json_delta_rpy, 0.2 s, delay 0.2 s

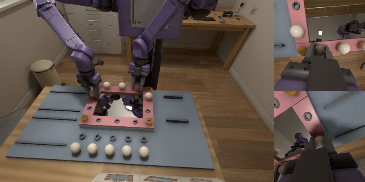R 445 -240 885, 0 0 -100, -20 -98 0, 34. L 370 -30 890, 29 -5 -96, -20 -98 -1, 34. Base. Camera 920 18 1398, -71 -6 -70, -11 99 3

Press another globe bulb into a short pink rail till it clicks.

{"right": {"position": {"x": -0.3, "y": -0.4, "z": 4.4}, "grip": 0.28}, "left": {"position": {"x": 0.2, "y": 0.1, "z": 3.3}, "grip": 0.28}}
